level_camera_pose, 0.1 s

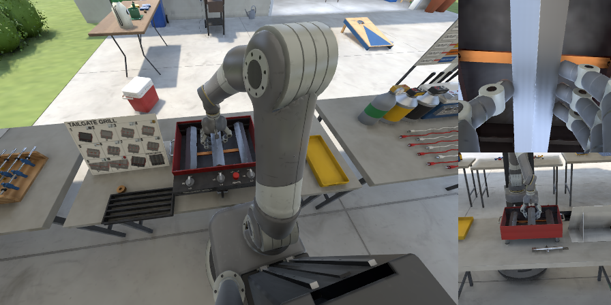R -66 622 507, 1 100 0, -99 1 -13, 51, tips 0 -38 175, 30 36 178, 0 36 178, -30 37 178. Base. Head -15 55. Camera 774, 0 82 57, 100 0 0
R483656377501600500401501487051t500500500i500500500m500500500r500500500 B500500500 E500500

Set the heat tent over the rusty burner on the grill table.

R483654377501600500401501487036t500514497i500492499m500492499r500493499 E499500
